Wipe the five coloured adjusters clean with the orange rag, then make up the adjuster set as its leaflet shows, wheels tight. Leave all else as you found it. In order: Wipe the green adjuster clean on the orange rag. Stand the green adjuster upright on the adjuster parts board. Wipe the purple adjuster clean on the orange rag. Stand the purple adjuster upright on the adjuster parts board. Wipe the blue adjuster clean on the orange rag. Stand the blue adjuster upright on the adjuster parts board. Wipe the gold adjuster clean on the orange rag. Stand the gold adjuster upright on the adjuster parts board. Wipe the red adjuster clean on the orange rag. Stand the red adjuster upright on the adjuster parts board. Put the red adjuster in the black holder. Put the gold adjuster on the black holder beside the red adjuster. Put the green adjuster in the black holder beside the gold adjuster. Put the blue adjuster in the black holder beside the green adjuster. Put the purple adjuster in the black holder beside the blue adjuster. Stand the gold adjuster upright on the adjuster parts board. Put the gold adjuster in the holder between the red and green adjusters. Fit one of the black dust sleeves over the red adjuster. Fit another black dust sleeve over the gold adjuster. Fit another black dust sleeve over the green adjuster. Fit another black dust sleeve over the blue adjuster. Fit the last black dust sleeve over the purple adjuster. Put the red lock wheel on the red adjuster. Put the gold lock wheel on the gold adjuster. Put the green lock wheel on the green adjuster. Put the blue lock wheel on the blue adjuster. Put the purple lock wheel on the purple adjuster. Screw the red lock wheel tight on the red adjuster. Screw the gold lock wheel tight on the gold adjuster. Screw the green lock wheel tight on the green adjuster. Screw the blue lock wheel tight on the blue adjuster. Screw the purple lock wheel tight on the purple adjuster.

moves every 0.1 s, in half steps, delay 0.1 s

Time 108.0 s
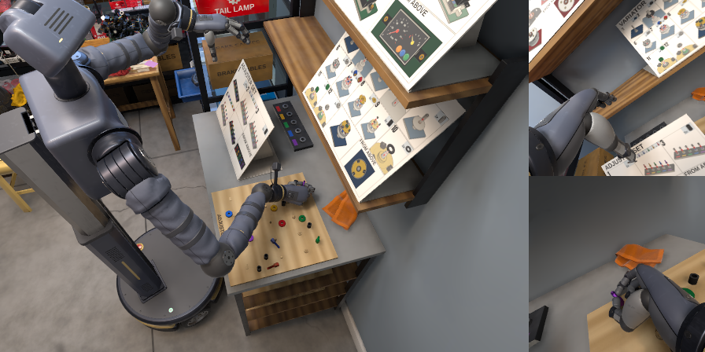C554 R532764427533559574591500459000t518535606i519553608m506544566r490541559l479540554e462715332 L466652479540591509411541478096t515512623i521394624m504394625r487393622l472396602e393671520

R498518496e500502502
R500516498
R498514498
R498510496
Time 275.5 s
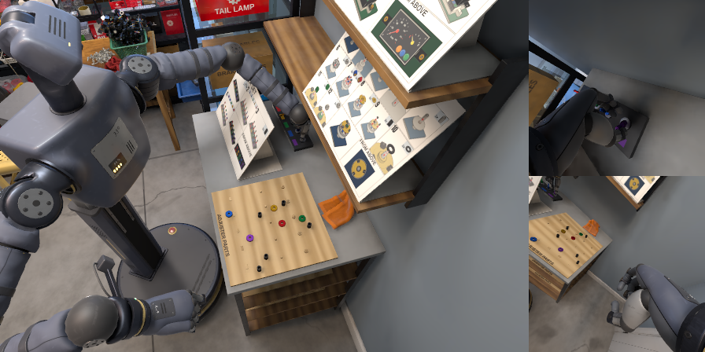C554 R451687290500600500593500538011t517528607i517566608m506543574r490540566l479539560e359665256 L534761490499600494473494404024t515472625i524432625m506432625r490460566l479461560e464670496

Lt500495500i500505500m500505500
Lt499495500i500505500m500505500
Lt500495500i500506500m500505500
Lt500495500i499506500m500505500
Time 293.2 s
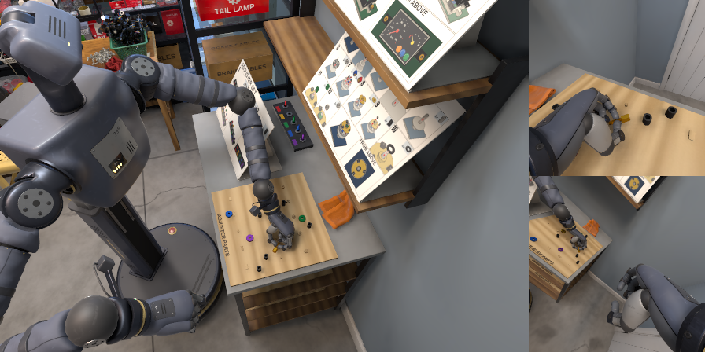C554 R451687290500600500593500538011t517528607i517566608m506543574r490540566l479539560e359665256 L505773365480588456409500542000t518464606i519446608m507457569r490460561l479460555e473691463

L500494500
L501488498505500498500m500499498r500499498l500499498
L501480498523500489500
L499472497544500480500e530456460
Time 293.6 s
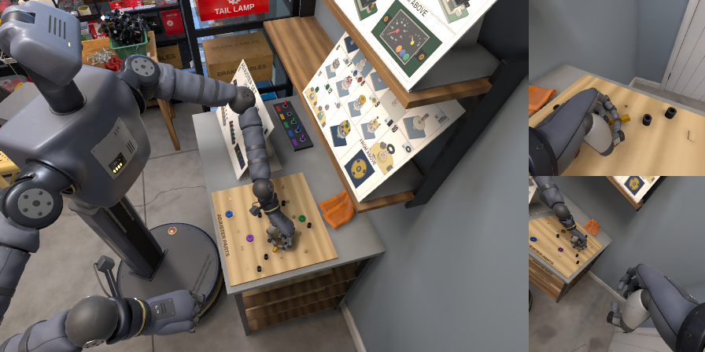C554 R451687290500600500593500538011t517528607i517566608m506543574r490540566l479539560e359665256 L505771365481589459409500542000t518464606i519446608m507456566r490459558l479460553e475688462

L497472497559500473500m500500499r499499499e536448432
L497474497569500470500e532454407
L499482497574500467500e520468388
L501490498574500466500e506480374
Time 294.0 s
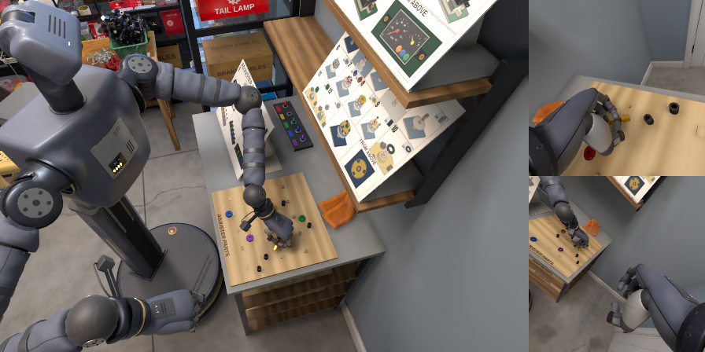C554 R451687290500600500593500538011t517528607i517566608m506543574r490540566l479539560e359665256 L505766366500600501409500542000t518464606i519446608m507456565r490458557l478459552e481679445

L500494500574500466500e491492369
L500494500574500467500e474516373
L501496498574500467500e457536384
L498498499571500469500e445554401
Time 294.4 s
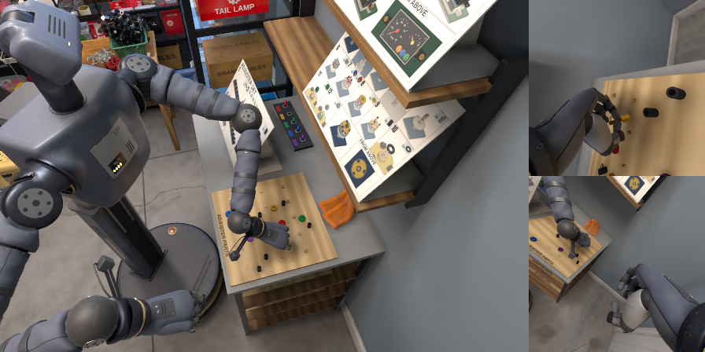C554 R451687290500600500593500538011t517528607i517566608m506543574r490540566l479539560e358665256 L507764368523583551409500542000t518464606i519446608m507456565r490458557l478459552e476682420

L498498499556500474500e445556429
L498498499537500482500
L499500502518500492500e478522479
L499500502
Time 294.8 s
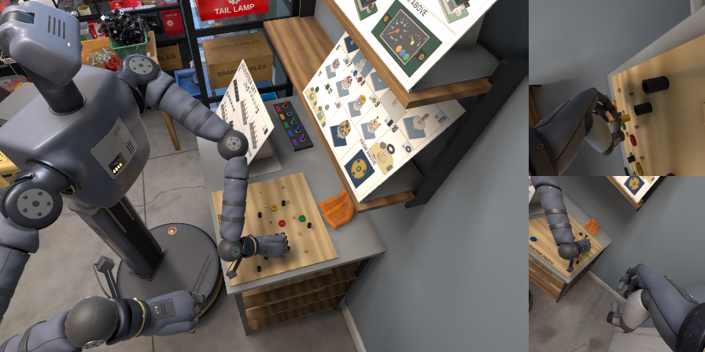C554 R451687290500600500593500538011t517528607i517566608m506543574r490540566l479539560e359665256 L507763369534556576409500542000t518464606i519446608m507456565r490458557l478459552e468690409

L499500502503500499500
hold
hold
L501508496
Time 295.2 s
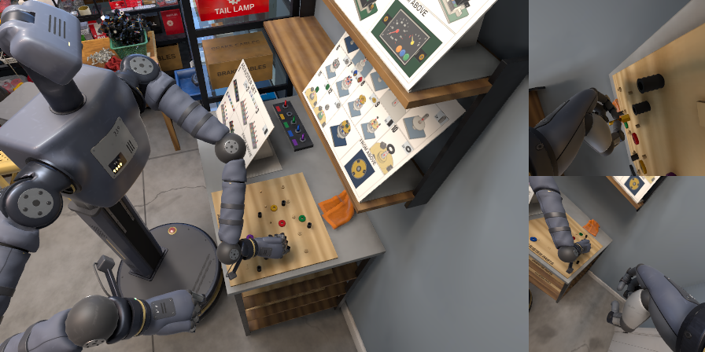C554 R451687290500600500593500538011t517528607i517566608m506543574r490540566l479539560e358665256 L507763369535554577409500541000t518464606i519446608m507456565r490458557l478459552e467690409

L502518494e486518497
L500520496e484524498
L500518496e485520501
L500512496498500499500e489516500
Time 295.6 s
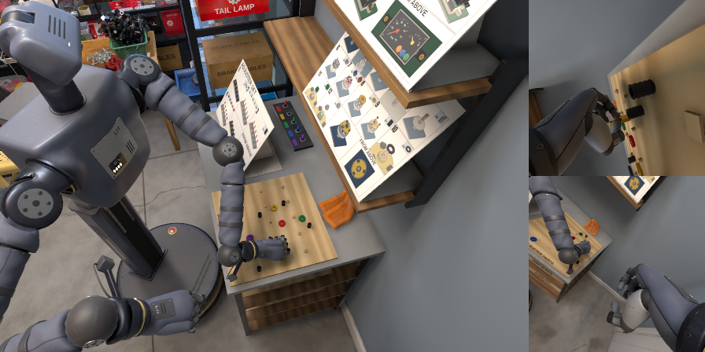C554 R451687290500600500593500538011t517528607i517566608m506543574r490540566l479539560e358665256 L507766368535554577409500541000t518464606i519446608m507456565r490458557l478459552e464694408

L497508497e491514501
L497506497e491512501
L497506497e491510501
hold
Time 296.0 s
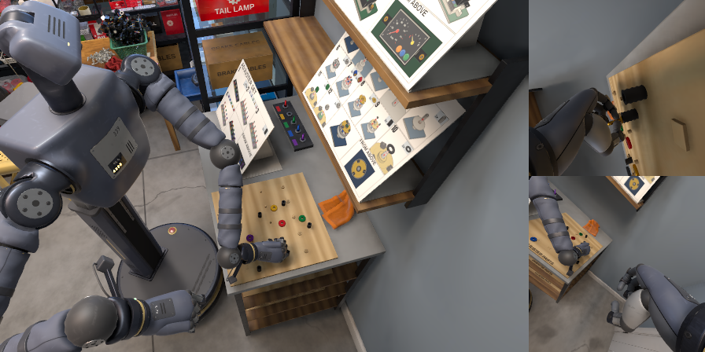C554 R451687290500600500593500538011t517528607i517566608m506543574r490540566l479539560e358665256 L507767367535555576409500541000t517464606i519446608m507456565r490458557l478459552e463697408

hold
hold
Lt501498499i500502499
Lt501500500i500501500
Lt500502500i500498500
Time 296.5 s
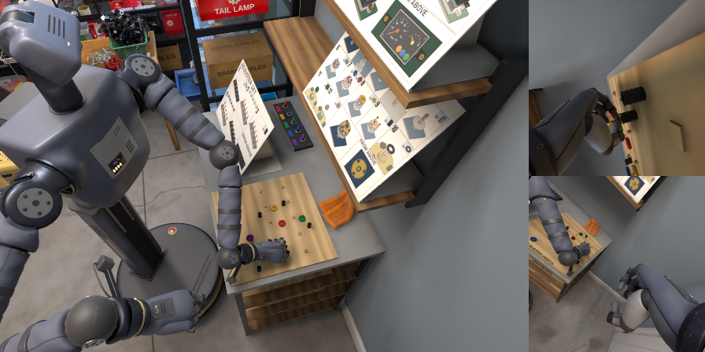C554 R451687290500600500593500538011t517528607i517566608m506543574r490540566l479539560e358665256 L506768367535555576409501541000t517464606i519446608m507456565r490458557l478459552e462697408

Lt500503501i500497500
Lt500504500i500495500
L500502500t500508501i499489500m500500502r500500502l500500502
Li498488500m500501506r501502503l500500503
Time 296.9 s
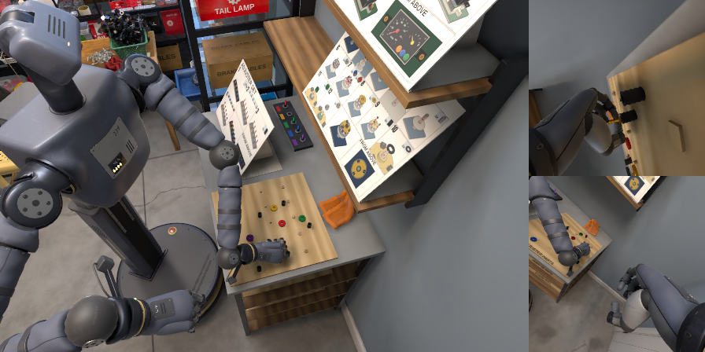C554 R451687290500600500593500538011t517528607i517566608m506543574r490540566l479539560e358665256 L506768367535555576409500541005t517469606i519441607m507456565r490458558l478459553e462697408

Lt500503500i498489500m500500506r500501506l500501503
Li499497501m500500506l500500503
Li500501501m500500504r500500504
Li500503500l500500502
